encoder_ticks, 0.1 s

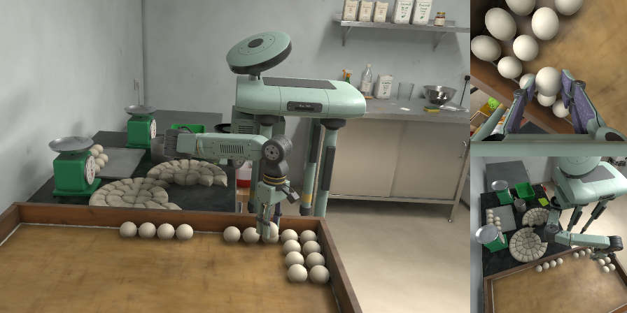R joints -55 111 -79 93 -68 99 17, 93 489 97, 0 0 -100, 71 71 0, 44. Torso joints 618. Base. Camera 216 1521 717, -1 -93 -36, -100 -1 6
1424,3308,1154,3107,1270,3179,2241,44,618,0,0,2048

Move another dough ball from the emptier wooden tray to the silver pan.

1502,3337,1204,3119,1308,3215,2232,43,618,0,0,2048
